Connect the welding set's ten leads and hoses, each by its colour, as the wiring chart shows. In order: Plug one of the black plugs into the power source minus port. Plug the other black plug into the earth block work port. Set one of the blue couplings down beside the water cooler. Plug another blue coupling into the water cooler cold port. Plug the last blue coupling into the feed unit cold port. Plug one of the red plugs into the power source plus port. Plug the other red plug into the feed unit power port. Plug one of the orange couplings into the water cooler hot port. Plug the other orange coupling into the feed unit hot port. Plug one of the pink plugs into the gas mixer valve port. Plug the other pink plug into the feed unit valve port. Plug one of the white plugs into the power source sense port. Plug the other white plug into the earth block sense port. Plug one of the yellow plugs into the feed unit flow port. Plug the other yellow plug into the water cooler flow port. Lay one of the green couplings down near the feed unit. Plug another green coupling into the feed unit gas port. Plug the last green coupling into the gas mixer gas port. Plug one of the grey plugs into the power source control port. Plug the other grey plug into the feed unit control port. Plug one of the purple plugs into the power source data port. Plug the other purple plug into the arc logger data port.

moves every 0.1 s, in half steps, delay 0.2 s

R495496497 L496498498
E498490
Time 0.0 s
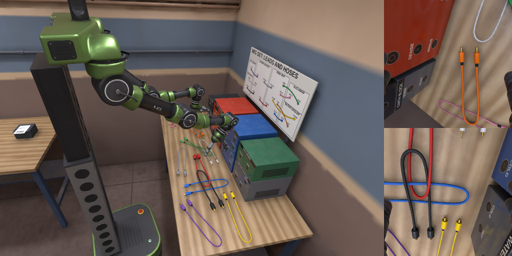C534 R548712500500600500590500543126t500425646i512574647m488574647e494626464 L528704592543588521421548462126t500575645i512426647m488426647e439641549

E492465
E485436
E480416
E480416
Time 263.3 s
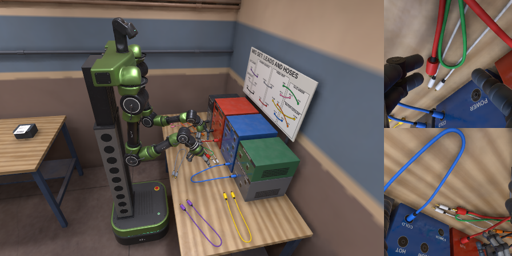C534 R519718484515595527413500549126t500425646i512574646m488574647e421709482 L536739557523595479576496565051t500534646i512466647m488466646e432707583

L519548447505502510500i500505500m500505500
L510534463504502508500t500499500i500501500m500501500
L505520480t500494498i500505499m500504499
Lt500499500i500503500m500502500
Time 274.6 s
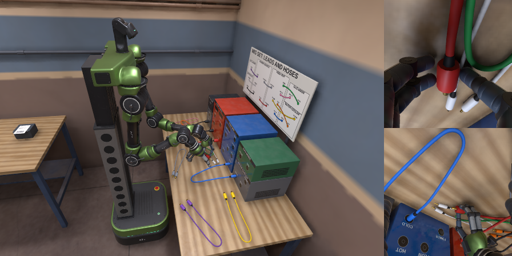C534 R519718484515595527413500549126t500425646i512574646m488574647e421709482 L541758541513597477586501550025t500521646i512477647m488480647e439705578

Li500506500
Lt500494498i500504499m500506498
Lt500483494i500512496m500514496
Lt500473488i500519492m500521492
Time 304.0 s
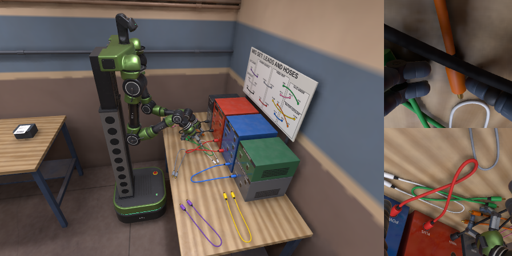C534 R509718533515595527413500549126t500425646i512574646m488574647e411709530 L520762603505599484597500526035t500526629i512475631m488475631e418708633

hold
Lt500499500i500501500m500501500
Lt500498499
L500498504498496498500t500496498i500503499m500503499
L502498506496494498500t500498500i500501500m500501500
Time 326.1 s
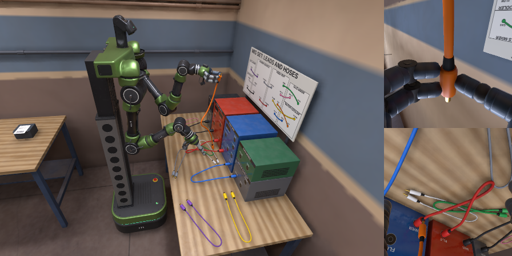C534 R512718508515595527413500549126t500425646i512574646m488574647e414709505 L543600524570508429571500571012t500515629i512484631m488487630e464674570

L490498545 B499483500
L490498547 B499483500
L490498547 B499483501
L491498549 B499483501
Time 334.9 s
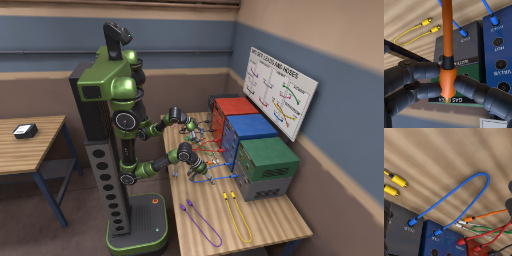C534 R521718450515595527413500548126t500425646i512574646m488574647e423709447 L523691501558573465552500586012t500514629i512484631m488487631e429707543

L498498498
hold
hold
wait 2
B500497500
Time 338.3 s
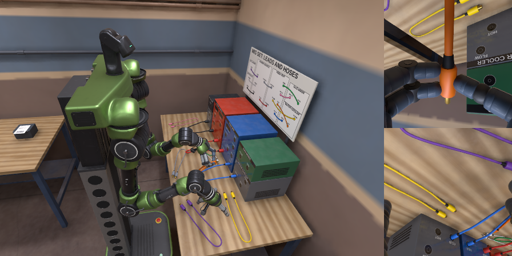C534 R534718403515595527413500549126t500425646i512574646m488574647e435709400 L539697455555578469546502589011t500514629i512485631m488487631e444707495

L531574512505476524500
L531574512503476524500
L533574512503476524500
L535576512501478524500
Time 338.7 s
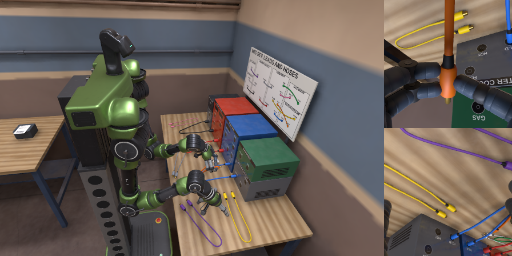C534 R534718403515595527413500549126t500425646i512574646m488574647e435709400 L544709457548585478535505594011t500514629i512485631m488487631e449705493

L539578514501478524500t500495497i500506497m500506497
L543578514501476524500
L547576513499476524500
L551574513499476522500
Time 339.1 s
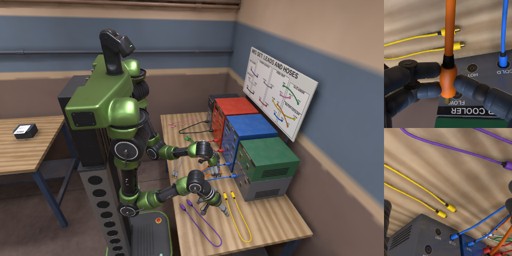C534 R534718403515595527413500549126t500425646i512574646m488574647e435709400 L550722459538591484522508597011t500514629i512485631m488487630e456703491

L555574511497478520500
L557572511497478518500
L559572511497480516500
L561570513497480516500
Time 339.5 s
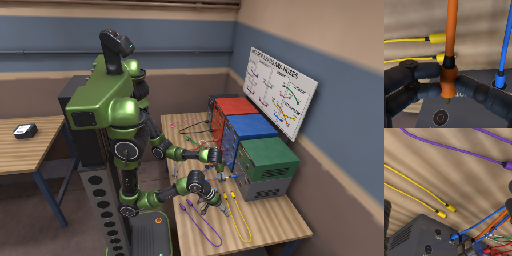C534 R534718403515595527413500549126t500425646i512574646m488574647e435709400 L559735460529595487508511599011t500515629i512485630m488487630e466698488

L561570511497480516500
L557566511497480514500
L551558509497482512500
L537542510497486510500
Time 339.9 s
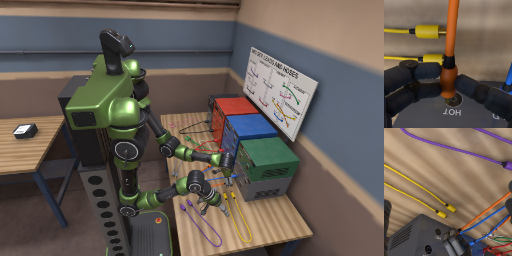C534 R534718403515595527413500549126t500425646i512574646m488574647e435709400 L569746462521597489496512599011t500515629i512485630m488487630e478690485

L523528509
L510514505498496504500
hold
hold
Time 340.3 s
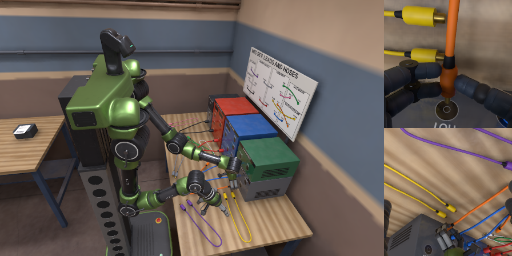C534 R534718403515595527413500549126t500425646i512574646m488574647e435709400 L574753463517598489489513599011t500515629i512485630m488487630e486684484

hold
hold
L506498502
L514498501500498500500
L520498501
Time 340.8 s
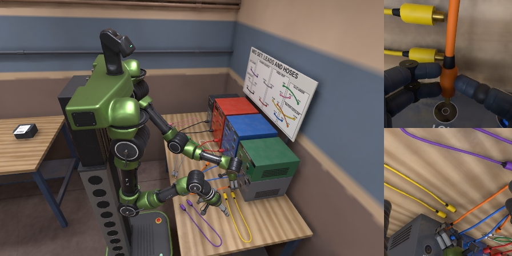C534 R534718403515595527413500549126t500425646i512574646m488574647e435709400 L574753463517598488489514598011t500515629i512485630m488487630e487683484

L522498501
hold
hold
hold
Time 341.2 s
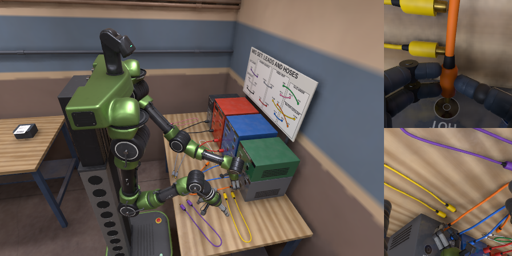C534 R534718403515595527413500549126t500425646i512574646m488574647e435709400 L577753463517598489488513598011t500515629i512485630m488487630e491679483

hold
hold
L500498502
hold
L502498502500498498500
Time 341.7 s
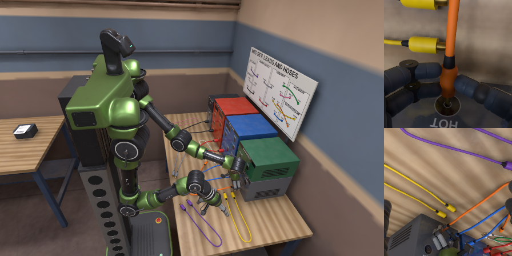C534 R534718403515595527413500549126t500425646i512574646m488574647e435709400 L578753463517598489488513598011t500515629i512485630m488487630e491678483

L502498502
L502498502
L502498504500500498500
L502498504
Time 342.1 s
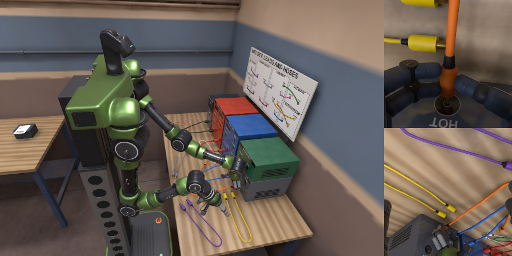C534 R534718403515595527413500549126t500425646i512574646m488574647e435709400 L578753463518598489488513598011t500515629i512485630m488487630e492678483

L502498504500500498500
L502498502
L502498502
L502498502
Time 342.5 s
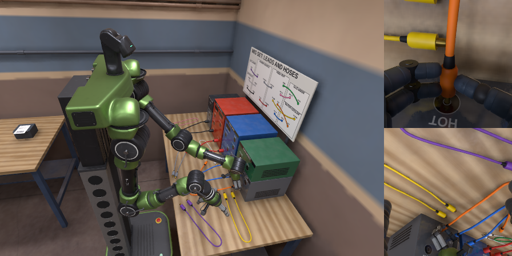C534 R534718403515595527413500549126t500425646i512574646m488574647e435709400 L579753464519598489488514598011t500515629i512485630m488487630e492677483

hold
L502498502
L502498502500500498500
L504498504t500494497i500504498
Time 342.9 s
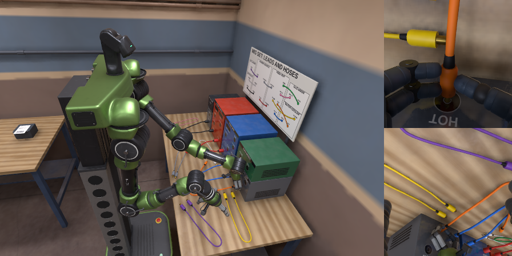C534 R534718403515595527413500549126t500425646i512574646m488574647e435709400 L580753464519598489488513598011t500515629i512485630m488487630e493677483

L504498504500500496500
L506498504
hold
L506498504500498496500
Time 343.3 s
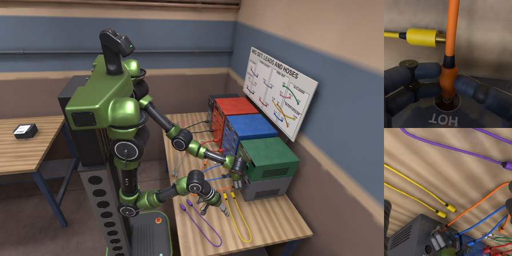C534 R534718403515595527413500549126t500425646i512574646m488574647e435709400 L580753464520597489488514598011t500514629i512485630m488487630e493677483

L498498502500500500500
L496498500500500500500
hold
hold
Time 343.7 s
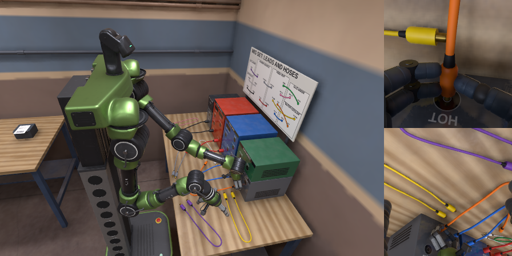C534 R534718403515595527413500549126t500425646i512574646m488574647e435709400 L580753464521597489488514598011t500514629i512485630m488487630e492677483

hold
L498498502
hold
L500496502500500498500
hold
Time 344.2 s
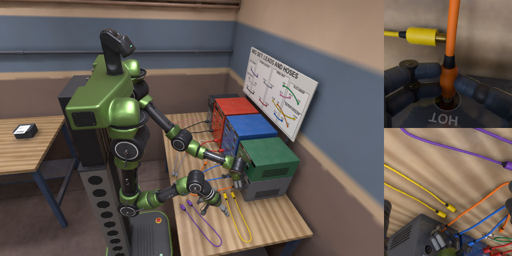C534 R534718403515595527413500549126t500425646i512574646m488574647e435709400 L580753464520597489488514598011t500514629i512485630m488487630e492677483

L500494502
L500492502
L502492502
hold
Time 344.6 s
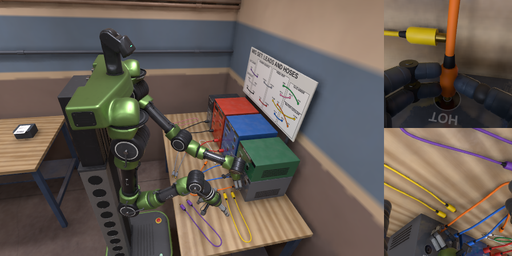C534 R534718403515595527413500549126t500425646i512574646m488574647e435709400 L580753464521597489488514598011t500514629i512485630m488487631e492678483

L504492502500498498500
hold
L506492502500500496500
L506494504500500496500
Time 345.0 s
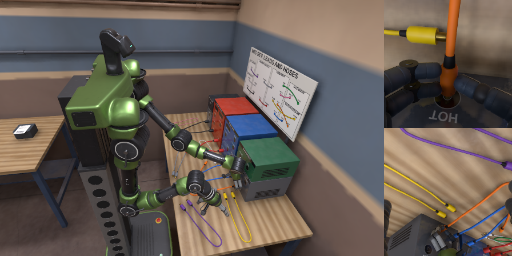C534 R534718403515595527413500549126t500425646i512574646m488574647e435709400 L580752464521597489488514598011t500514629i512486630m488487631e492678483

L506494504
L506494504m500507496
L506496504500500498500
L506496502500500496500
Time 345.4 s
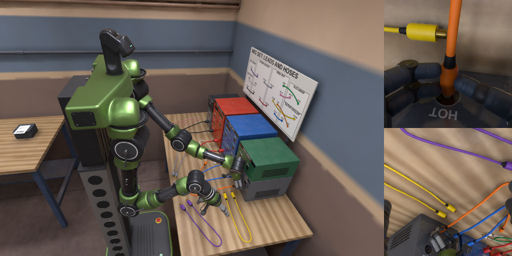C534 R534718403515595527413500549126t500425646i512574646m488574647e435709400 L581752464522597489488514598011t500514629i512486630m488487631e492678483

L506494502
hold
hold
L504496502
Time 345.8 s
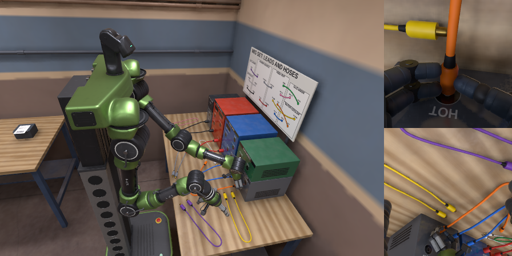C534 R534718403515595527413500549126t500425646i512574646m488574647e435709400 L582752464524597489488514598011t500514628i512486630m488487631e492678483

hold
hold
hold
L500496502t500496499i500502499m500505497
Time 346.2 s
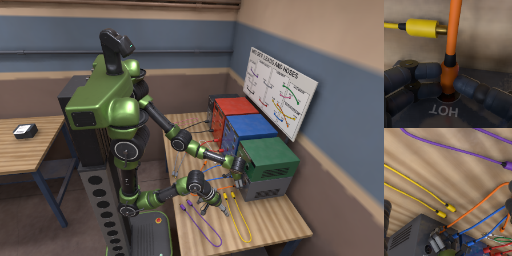C534 R534718403515595527413500549126t500425646i512574646m488574647e435709400 L582752464524597489488514598011t500514628i512486630m488487630e492678483

L496498502t500499500i500501500m500501499
L494500500500496500500t500501500i500499500m500499500
L492504500500494502500t500502500i500498500m500498500
L490508501500492502500t500504500i500496500m500496500
L488508501500492502500t500505500i500496500m500495500
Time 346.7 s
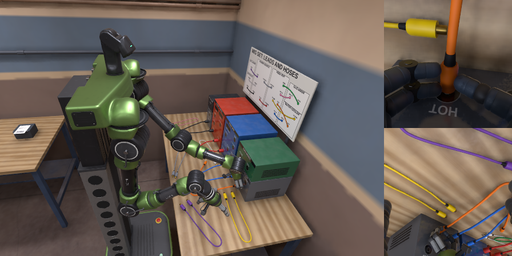C534 R534718403515595527413500549126t500425646i512574646m488574647e435709400 L582752464524597490486514598013t500515628i512484631m488486630e492678483

L490506501500494502500
L494502502m500497500
Lm500497500
Lt500501501m500498500
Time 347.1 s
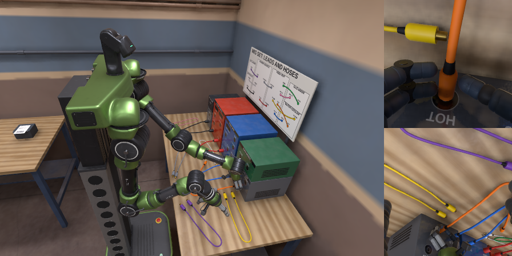C534 R534718403515595527413500549126t500425646i512574646m488574647e435709400 L581753464523597491483514598022t500520629i512481631m488482630e492678483

hold
Lt500497501i500504500m500504500
Lt500495500i500505500m500505500
Lt500495500i500505500
Lt500495500i500505500m500505500
Lt500498500i500499500m500499500
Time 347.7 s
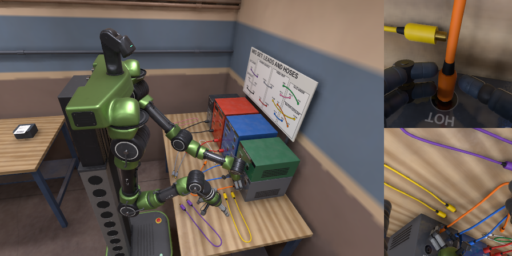C534 R534718403515595527413500549126t500425646i512574646m488574647e435709400 L581753464523597491483513598017t500517629i512483631m488483631e492677483

Lt500494496i500505497m500505497
Lt500488491i500510494m500509494
Lt500484488i500514492m500514492
Lm500513493
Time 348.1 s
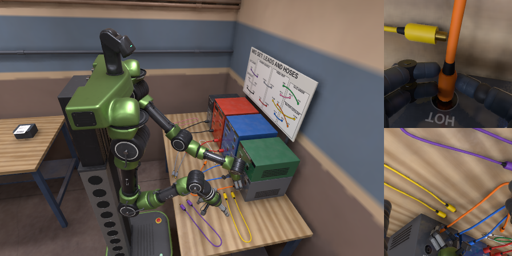C534 R534718403515595527413500549126t500425646i512574646m488574647e435709400 L581754464523597491483513598013t500514628i512485630m488484630e492677483

Lt500486491i500513494m500513494
hold
Lt500487492
hold
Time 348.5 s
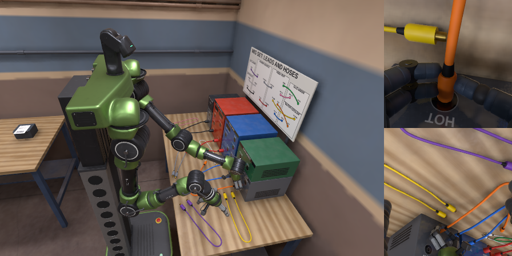C534 R534718403515595527413500549126t500425646i512574646m488574647e435709400 L581754464523597491483513598011t500513627i512485630m488485630e492677483

hold
hold
hold
L496496502
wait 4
L498496502
L500494502498500502500
L502494504498500504500
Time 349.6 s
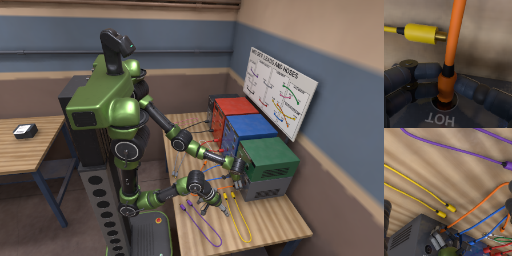C534 R534718403515595527413500549126t500425646i512574646m488574647e435709400 L581754464523597491483513598011t500513627i512485630m488485630e492678483

L502494504498500504500t500487493i500513493m500513493
L504496504
L506496504
hold
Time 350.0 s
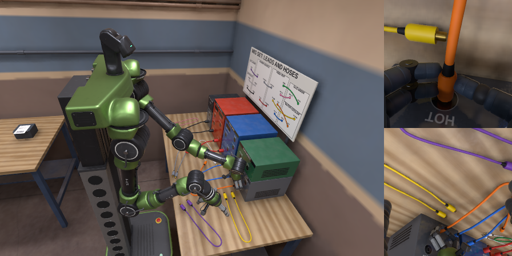C534 R534718403515595527413500549126t500425646i512574646m488574647e435709400 L581753464521597490483514598011t500513627i512485630m488485630e494676482

L508496504
L508496504
L510496503
L510494505
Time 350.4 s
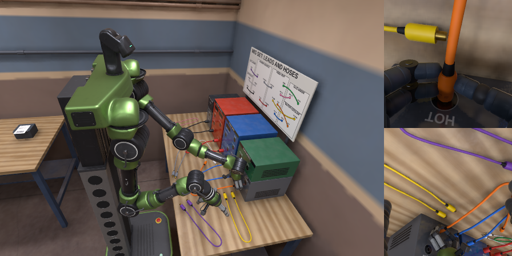C534 R533718403515595527413500549126t500425646i512574646m488574647e435709400 L581753464520597490483514598011t500513627i512485630m488485630e495674482

L510494505
L512494505
hold
L514494505
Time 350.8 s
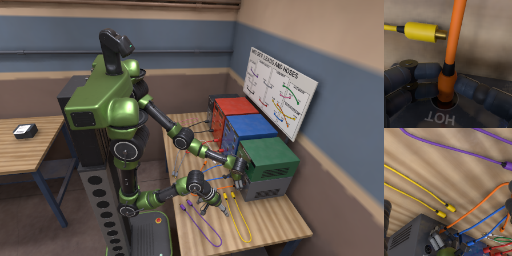C534 R533718403515595527413500549126t500425646i512574646m488574647e435709400 L581754464520597490483513598011t500513627i512485630m488485630e495674482

hold
L512494505
L510494505
L510494505
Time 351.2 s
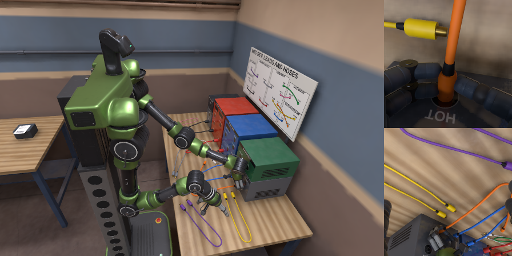C534 R534718403515595527413500549126t500425646i512574646m488574647e435709400 L582754465520597490483513598011t500513627i512485630m488485630e496672482

Lt500488493m500514492
hold
hold
hold
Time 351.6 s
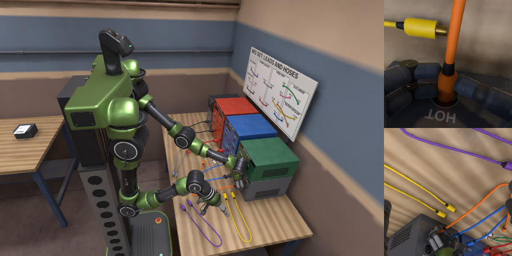C534 R533718403515595527413500549126t500425646i512574646m488574647e435709400 L582754465520597490483513598011t500514627i512485630m488485630e497671482

L508494506
L504494504t500486491m500512494
L502494504
L500494504
L498494502
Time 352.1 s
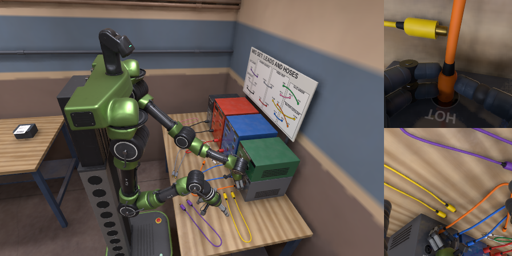C534 R534718403515595527413500549126t500425646i512574646m488574647e436709400 L582754465521597490483513598011t500513627i512485630m488485630e496672482

L496494502
L494494500
L494494500
hold
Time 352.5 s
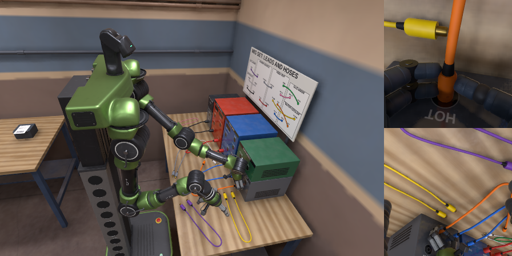C534 R534718403515595527413500549126t500425646i512574646m488574647e435709400 L582754465521597490483514598011t500513627i512485630m488485630e495674482

hold
hold
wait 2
L496498502
hold
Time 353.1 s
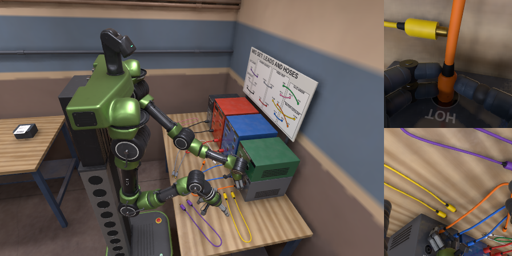C534 R534718403515595527413500549126t500425646i512574646m488574647e435709400 L582753464521597490483514597011t500513627i512485630m488485630e495674482

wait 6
Lt500490494i500509496m500509495
Lt500497499i500503499m500503499
Lt500501500i500499500m500499500
Lt500502500i500498500m500498500
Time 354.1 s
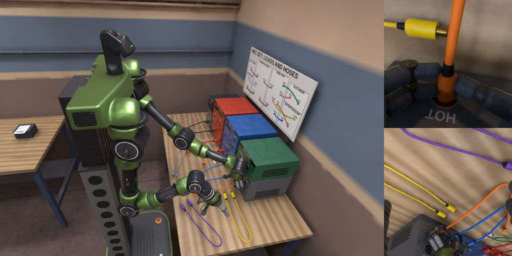C534 R534718403515595527413500549126t500425646i512574646m488574647e435709400 L582753464521597490483514597012t500513627i512485630m488485630e495674482

Lt500503499i500497499m500497499
Lt500503499i500497499m500497499
Lt500503500m500497500
Li500498500
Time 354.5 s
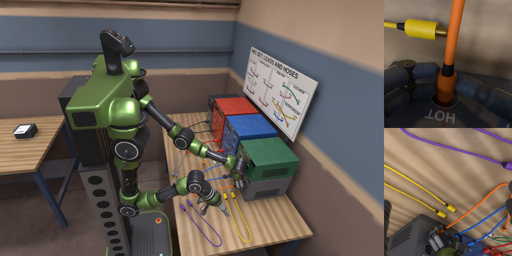C534 R534718403515595527413500549126t500425646i512574646m488574647e435709400 L582753465521597490482514597017t500516627i512483630m488482630e495674482

Lt500503502
Li500499501
hold
Lt500502501
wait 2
L494488500
L488476501502500498500t500501500i500498500m500498500
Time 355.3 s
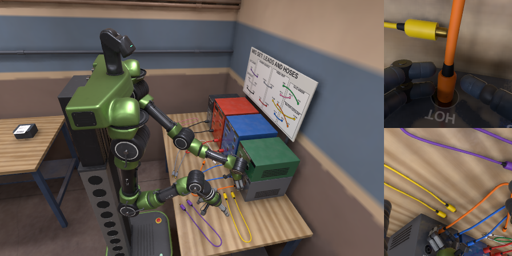C534 R534718403515595527413500549126t500425646i512574646m488574647e435709400 L582753464521597490482514597025t500522629i512480631m488480630e495674482

L480456501504500496500
L468438506504502494500t500504500i500496500m500496500
L453426519504508494500t500506500i500494500m500494500
L436424536506516496500t500504500i500496500m500496500
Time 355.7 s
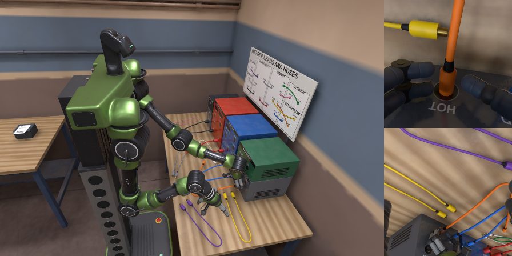C534 R534718403515595527413500549126t500425646i512574646m488574647e435709400 L580748464522597491483513598028t500523630i512478631m488478630e490680483

L425428550506522496500t500509502i500490502m500491502
L419434561506526496500t500504500i500496500m500497500
L420440566506528496500t500511507i500489507m500489507
L420444570506530498500t500503501i500498498m500498499
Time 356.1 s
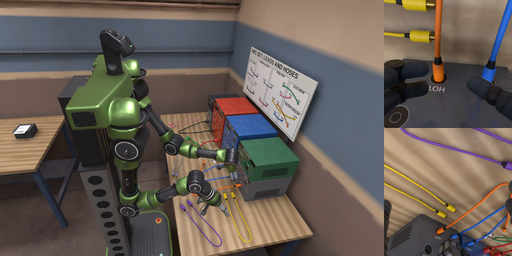C534 R534718403515595527413500549126t500425646i512574646m488574647e435709400 L570736471525597491493511599044t500531631i512470632m488471631e477692489

L420448574506530498500t500509509i500491509m500490509
L418454579506530498500i500495505m500495505
L420462582506530498500t500510511i500488512m500488512
L423470586504528498500t500503504i500497505m500497505
